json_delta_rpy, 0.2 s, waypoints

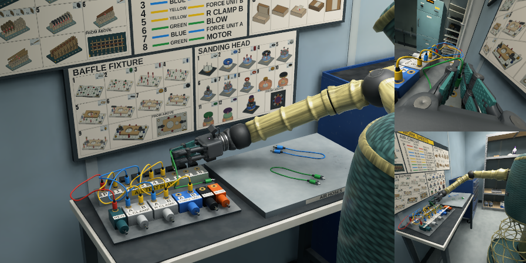R 920 -50 109, 25 96 -10, 97 -25 0, 12. Base. Camera -415 922 931, 72 -57 -41, -63 -78 -2

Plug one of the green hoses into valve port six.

{"arm": {"position": {"x": 1.1, "y": 0.7, "z": -9.3}, "grip": 0.00}}
